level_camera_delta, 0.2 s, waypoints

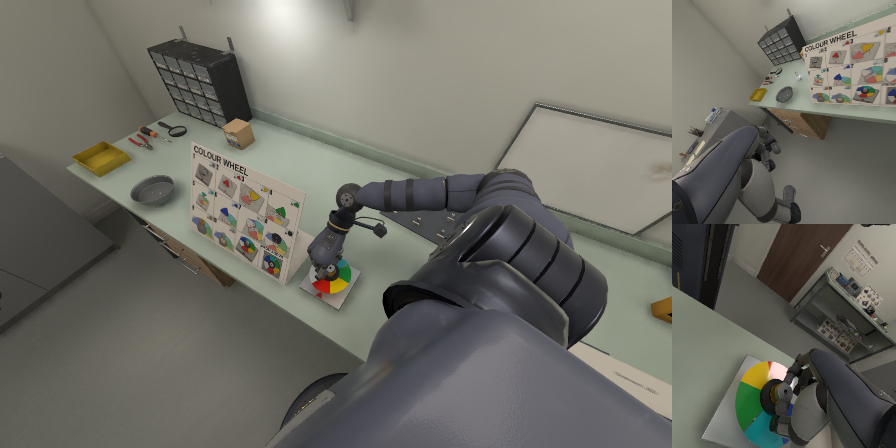R -19 630 327, -1 100 0, -62 -1 -78, 11, tips 17 27 106, 18 63 108, 6 44 71, -10 41 63, -21 39 57. L -482 366 95, 0 100 0, 38 0 -93, 31, tips 16 -15 107, 16 -79 108, 6 -44 74, -10 -40 66, -21 -39 59. Head -45 52. Camera 703, 0 79 62, 100 0 0

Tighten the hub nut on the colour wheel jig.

R501501500501520499489t501510497i502489495m500500498r500500498l501500498 L500500500500500500501t500500500i499500500m500500499r500500500l500500500
